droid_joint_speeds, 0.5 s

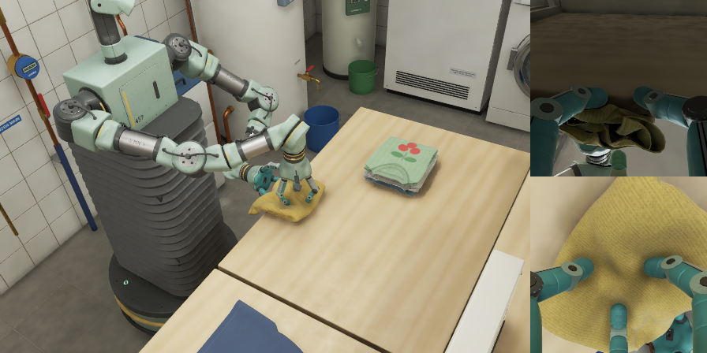R joints 75 -10 -54 44 98 -129 -95, 603 52 823, 0 1 -100, -99 -11 0, 54, tips 0 -35 146, 30 17 147, -31 18 147. L joints 42 34 -99 107 -34 -97 79, 522 110 776, 98 -14 14, 19 85 -50, 63, tips 0 25 146, 18 -11 146, -63 -36 146. Torso joints 269. Base. Camera 1238 -896 1900, -47 59 -65, 83 55 -9

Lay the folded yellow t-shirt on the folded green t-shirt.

[0.00, 0.00, 0.00, 0.00, 0.00, 0.00, 0.00, 0.61, 0.000, 0.000, 0.000, 0.000, 0.000, 0.000, 0.000, 0.000, 0.000, 0.00, 0.01, 0.03, 0.06, 0.03, -0.02, -0.06, 0.56, 0.000, 0.000, 0.000, 0.000, 0.000, 0.000, 0.000, 0.000, 0.000, 0.000, 0.000, 0.000, 0.000]
